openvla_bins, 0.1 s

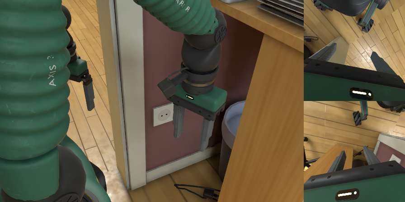R 89 84 605, 0 80 61, -78 -38 50, 56. L -240 -2 820, -1 79 62, -91 -26 33, 110. Base. Camera 981, 0 -79 -61

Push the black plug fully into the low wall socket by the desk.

129 135 134 128 128 128 130 128 136 134 128 128 128 255 128 128 128
